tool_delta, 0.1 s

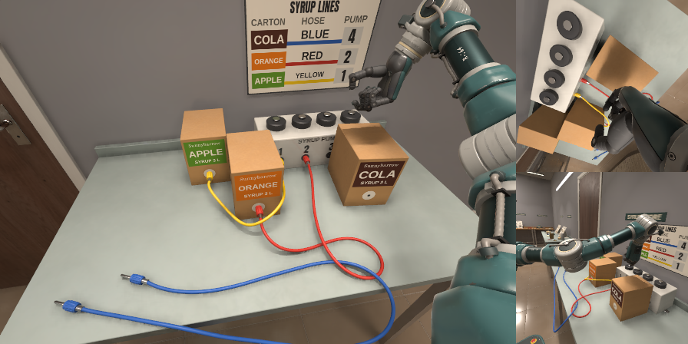R 229 251 581, -91 42 4, 42 91 -1, 17, tips 17 24 106, 17 70 108, 6 43 74, -10 41 66, -22 39 60. Base. Head -24 40. Camera 1410, 0 65 76, 100 0 0

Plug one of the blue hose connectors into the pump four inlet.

R493510474506500502500t500500500i500500500m500500500l500500500 B500500500 E501500
